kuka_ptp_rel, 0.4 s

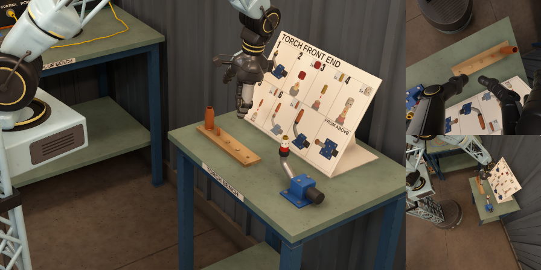R joints 37 40 28 106 -16 44 -54, 662 -145 1014, -7 13 -99, 62 79 6, 20, tips 0 -23 176, 30 125 156, 0 21 178, -30 124 157. Torso joints 617. Base. Camera -516 -1257 1880, 59 63 -51, 74 -68 1

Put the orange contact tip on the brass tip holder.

PTP_REL {A1 0.20, A2 3.68, A3 8.22, A4 0.87, A5 -15.21, A6 2.03, A7 -27.96}
GRIP(20.0)
SET_torso({t1 0.9})
